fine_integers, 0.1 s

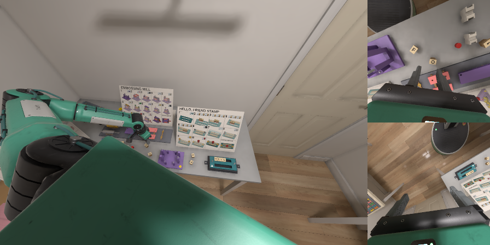R 407 -410 494, 0 0 -100, 0 100 0, 110. L 362 462 96, -1 0 -100, 15 99 0, 40. Base. Head 29 52. Camera 120 37 822, 54 30 -78, 48 -88 0
40671,-41011,49427,7,-31397,-14,11000,36179,46225,9552,-2291,-31277,40,4001,0,0,0,5008,9004

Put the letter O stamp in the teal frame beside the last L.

40656,-41021,49424,6,-31385,-10,11000,35955,47437,7971,-1748,-31375,-28,4001,-14,-11,-2,5004,9003
